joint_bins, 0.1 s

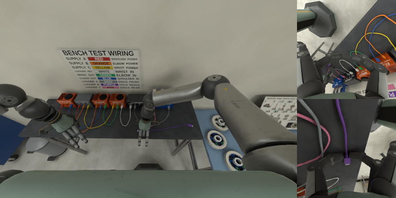R joints 80 9 -114 95 -57 -5 -8, 399 44 1, -11 16 -98, -99 -5 10, 12, tips 0 -16 128, 23 102 129, 0 14 130, -23 99 133. L joints 120 93 -125 130 -79 2 -19, 347 389 163, 5 -17 -98, 82 56 -6, 19, tips 0 19 129, 23 -101 131, 0 -17 130, -23 -102 129. Torso joints 843. Base. Head 0 51. Camera 129 2 704, 63 0 -78, 0 -100 0

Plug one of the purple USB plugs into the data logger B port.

128 128 128 128 128 128 128 26 128 130 127 128 128 128 128 127 128 128 127 129 128 128 128 128 128 128 128 38 128 128 128 128 128 128 128 128 128 128 128 128 128 128 128 128 128 128
